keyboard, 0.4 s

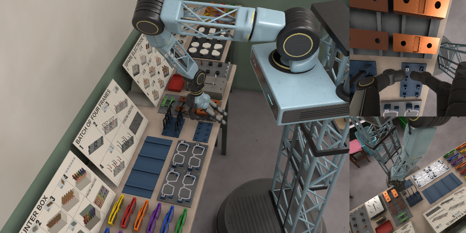R 42 1352 1325, 9 100 -3, 97 -10 -24, 9, tips 0 -17 158, 30 123 159, 0 15 160, -30 125 157. Camera 1390, -5 71 71, 100 7 0

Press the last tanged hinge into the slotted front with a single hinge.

> d1 f3
